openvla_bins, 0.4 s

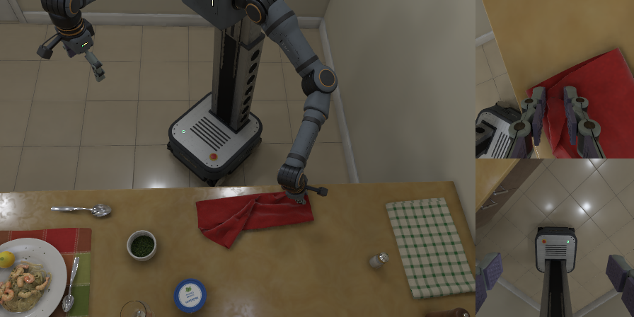R -415 -251 1091, -8 45 89, -75 -62 24, 106. L 226 132 1376, 31 35 89, -28 92 -26, 20. Camera 1295, 8 -45 -89

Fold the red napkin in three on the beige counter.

128 128 128 128 128 128 255 133 115 122 141 129 126 49
